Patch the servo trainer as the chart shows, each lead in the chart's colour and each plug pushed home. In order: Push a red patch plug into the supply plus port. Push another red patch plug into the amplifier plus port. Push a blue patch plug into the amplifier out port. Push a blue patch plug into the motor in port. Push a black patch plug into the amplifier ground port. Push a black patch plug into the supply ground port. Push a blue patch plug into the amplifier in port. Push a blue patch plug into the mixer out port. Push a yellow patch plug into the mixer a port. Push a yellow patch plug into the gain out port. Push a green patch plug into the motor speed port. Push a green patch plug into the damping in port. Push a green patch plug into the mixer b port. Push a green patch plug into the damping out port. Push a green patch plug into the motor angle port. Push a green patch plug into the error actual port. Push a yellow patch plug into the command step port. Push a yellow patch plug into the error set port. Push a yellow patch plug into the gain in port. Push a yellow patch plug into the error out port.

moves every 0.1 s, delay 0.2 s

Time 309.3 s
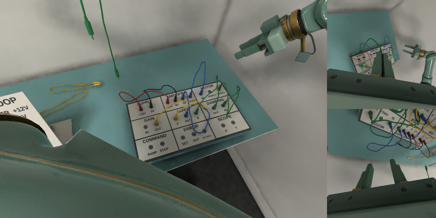C560 R562583353452582532447501415040e605552265 L462516346547577543588458479003e391531316 E526560

hold
hold
hold
hold
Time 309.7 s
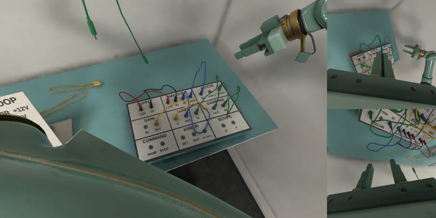C560 R562583353452582532447501415040e605552265 L462516346547577543588458479003e390531316 E526560

hold
hold
hold
hold
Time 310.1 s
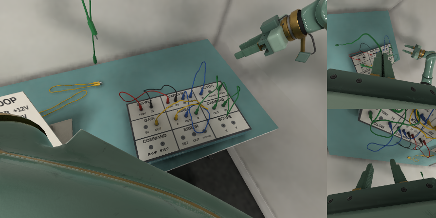C560 R562583353452582532447501415040e605552265 L462516346547577543588458479003e390531316 E526560

hold
hold
hold
hold
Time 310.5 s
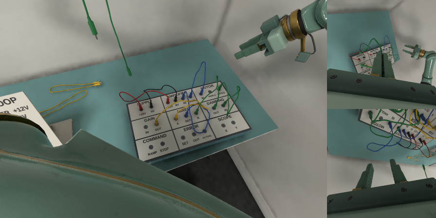C560 R562583353452582532447501415040e605552265 L462516346547577543588458479003e390531316 E526560

hold
hold
hold
R497500495 L512499497500502499500
